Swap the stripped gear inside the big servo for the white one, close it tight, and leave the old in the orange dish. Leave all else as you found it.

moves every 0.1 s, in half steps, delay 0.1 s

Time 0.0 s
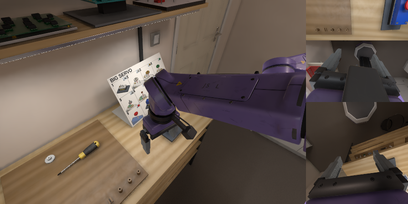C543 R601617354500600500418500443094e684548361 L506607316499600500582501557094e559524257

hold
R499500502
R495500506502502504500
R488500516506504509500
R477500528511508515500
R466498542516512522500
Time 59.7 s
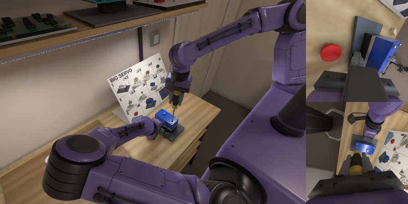C543 R525609367500600500406500535030e604525373 L513663369542577547552437557000e465569282

R499500501
hold
R499502501
R499512501
R499520501500492500500
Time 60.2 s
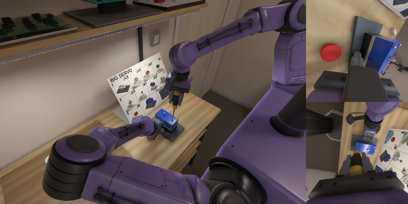C543 R525609367500600500407500536030e603525373 L513663369542577547552437557000e465569282

R499520501500452500500e492516534
R497514500500406500500e496526562
R499506501500368500500e496538582
R497506503499348499500
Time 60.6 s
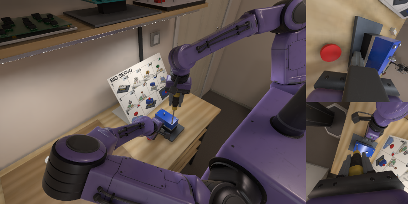C543 R525611366500600501400500500030e603528379 L513663369542577547552437557000e465569282

R497506503499342499500e494554591
R497506503497338497500
R497506503497338500500e491564585
R497506503496338499500
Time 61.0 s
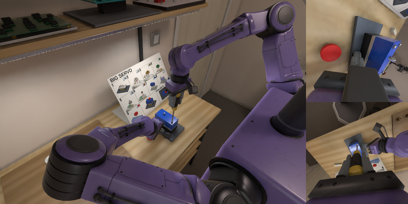C543 R525611366500600501433501425030e602536392 L513663369542577547552437557000e465569282

R499506501497338500500e486570572
R499506501499338499500
R499506501499338499500e483576561
R499506501499338499500
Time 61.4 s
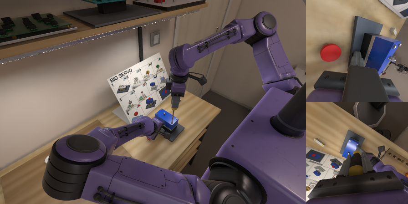C543 R525611366500600501513501401030e600546402 L513663369542577547552437557000e465569282

R499506501499338499500e480580550
R499506501499338499500
R499506501499338499500e478580540
R499506501499338499500
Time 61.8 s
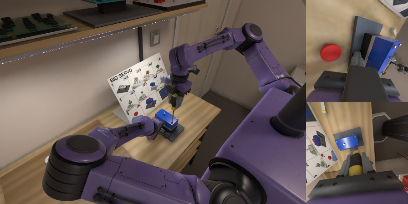C543 R524611366500600501583500445030e597557409 L513663369542577547552437557000e465569282

R501506501499338499500e477580530
R501506501499338499500
R501506501499338499500e475584520
R500506503499338499500
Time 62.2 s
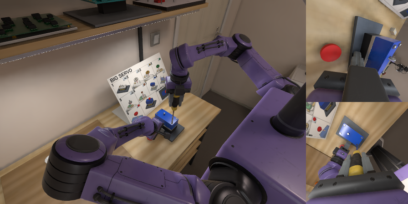C543 R525611366500600500596500527030e593568413 L513663369542577547552436557000e465569282

R500506503499338499500
R500506503499338499500e475580506
R500506503499338499500
R500506503497338500500
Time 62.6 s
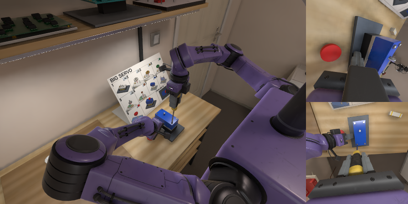C543 R525611366500600500543499590030e590579414 L513663369542577547552437557000e465569282

R500506503497338500500e484552499
R500506503499338501500e494528500
R499506501500336500500e497514500
R500506503500336500500e501508501
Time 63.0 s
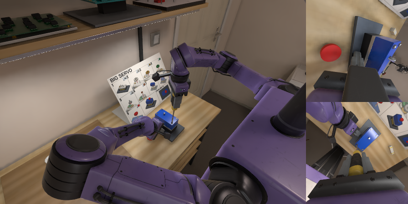C543 R525611366500600500460500592030e588585414 L513663369542577547552437557000e465569282

R499506501500338500500
R497504503499346499500
R497504503499386499500
R497504503499432499500
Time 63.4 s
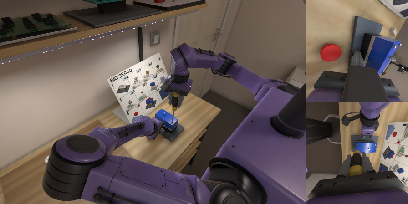C543 R525611367500600500406500535030e587588413 L513663369542577547552437557000e465569282

hold
hold
hold
R499504501500498500500
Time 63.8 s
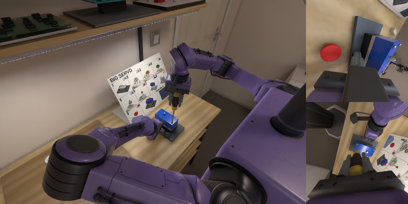C543 R525611367500600500403500522030e586589413 L513663369542577547552437557000e465569282

hold
R499504501500500500500
R500502503500510500500
R500498503500520500500
R500490503500520500500
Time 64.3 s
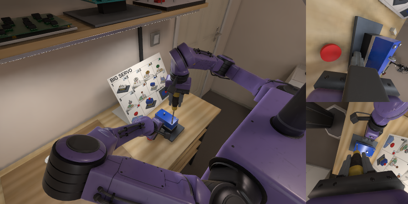C543 R525611367500600500403500525030e586589413 L513663369542577547552437557000e465569282

R500482503500522500500
R499480501500554500500e509468503
R497486503500594500500e516454504
R496494504500630500500e521442504
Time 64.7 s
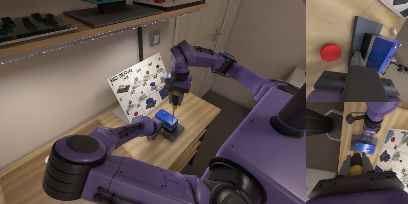C543 R525609367500600500412500548030e587584414 L513663369542577547552437557000e465569282

R493498507500648500500
R490500510500654500500e524432498
R489500512500656500500e524434495
R488500513501656501500e522434491
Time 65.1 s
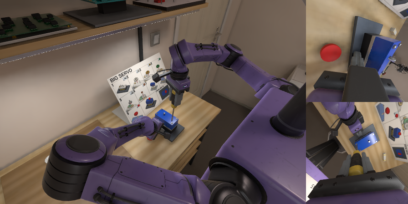C543 R524609368501600500473500596030e591574413 L513663369542577547552437557000e465569282

R486500514501658501500e521434487
R482498516501658501500e519432483
R481498517501658501500e515434478
R479498519500658500500e514434474
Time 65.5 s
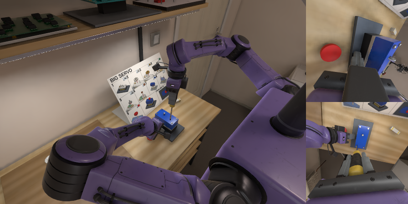C543 R522609370500600500554500584030e594564411 L513663369542577547552437557000e465569282

R479500519500658500500e512436470
R478500520500658500500e511436466
R478500520501658501500e508438463
R476498522501656501500e503440459
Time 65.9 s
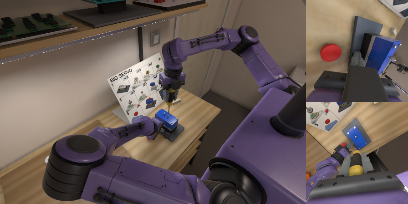C543 R519609372501600500599500515030e595554406 L513663369542577547552437557000e465569282

R476500522501656501500e502442455
R477500525500656500500e499444452
R478500523500658500500e496448446
R476498522500658500500e493450444
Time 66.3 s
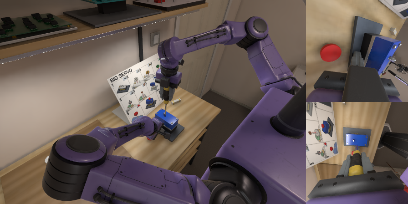C543 R515609375500600500578500437030e595545399 L513663369542577547552437557000e465569282

R476498522500658500500e490454441
R476498522500658500500e487456438
R476500522501658501500e486460437
R478500520501658501500e483464434
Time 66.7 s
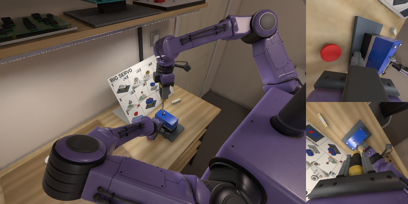C543 R512609378500600500505500400030e593538390 L513663369542577547552437557000e465569282

R481500520501658501500e482470433
R482498519500658500500e480474431
R483498517500658500500e479478430
R483498515500656500500e479482430
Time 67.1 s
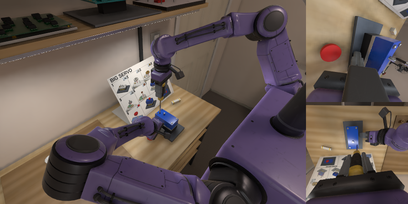C543 R509609381500600500428500430030e590534379 L513663369542577547552437557000e465569282

R485500513501656501500e477486431
R488500513501656501500e479492441
R489502512500658500500e485498466
R492506509500658500500e487500473
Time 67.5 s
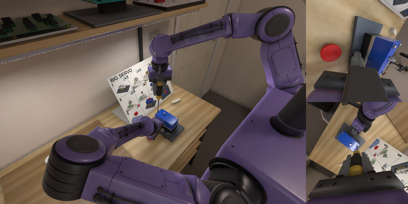C543 R507609382500600500400500506030e587532370 L513663369542577547552436557000e465569282

R493510507500650500500e487500471
R496510504500612500500
hold
hold
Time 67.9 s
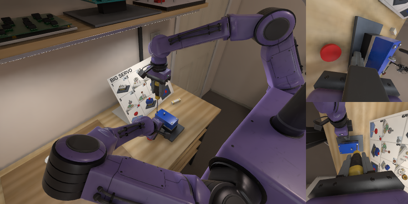C543 R506610383500600500425500566030e585532366 L513663369542577547552436557000e465569282

hold
hold
hold
R500512503
R501520501
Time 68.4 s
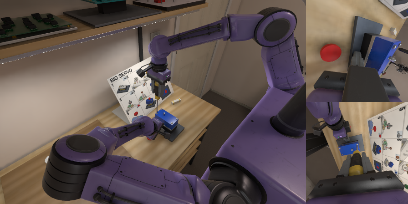C543 R506610383500600500428500569030e585532366 L513663369542577547552437557000e465569282

R501520501
hold
hold
hold
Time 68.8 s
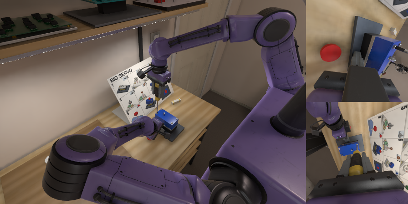C543 R506612383500600500428500569030e585532366 L513663369542577547552437557000e465569282

R499508501499454499500
R499508501499408499500
R499508501499370499500e510514562
R500508503499354499500e512518572
